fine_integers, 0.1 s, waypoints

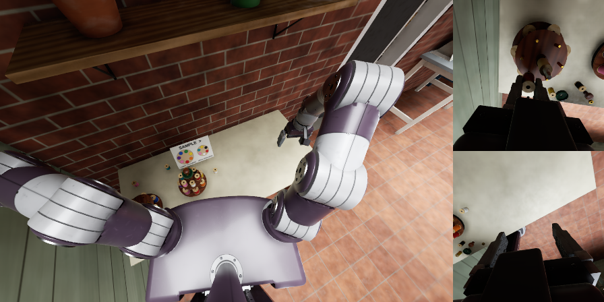R 385 -339 1132, 0 0 -100, 0 -100 0, 94. L 173 422 965, 0 0 -100, 35 -94 0, 26. Base. Camera 8 -6 1743, 51 -5 -86, -10 -100 0
38521,-33920,113190,31413,1,-26,9400,17317,42183,96514,30886,5546,56,2578,0,0,0

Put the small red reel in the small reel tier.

38532,-33891,113193,31415,1,-13,9400,17297,42244,96036,30905,5552,81,1638,79,16,0
